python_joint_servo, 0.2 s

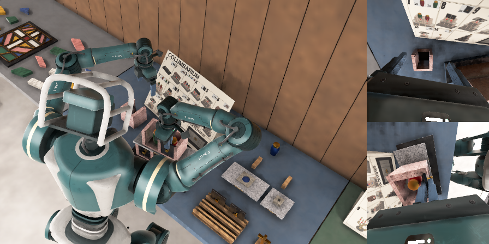R joints -35 140 59 136 -54 70 -6, 276 -138 199, 0 0 -100, -100 10 0, 5. L joints 102 21 -91 75 -80 96 -157, 532 95 191, 1 0 -100, -51 -86 0, 104. Torso joints 347. Base. Camera -486 -507 1308, 61 25 -75, 42 -91 4
right.servo_j([-0.613, 2.444, 1.031, 2.375, -0.950, 1.218, -0.110])
right.gripper.move(0.005)
left.servo_j([1.783, 0.375, -1.590, 1.311, -1.401, 1.675, -2.734])
left.gripper.move(0.104)
torso.move(0.347)
base.move(0.000, 0.000, 0.000)

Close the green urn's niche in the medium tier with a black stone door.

right.gripper.move(0.016)
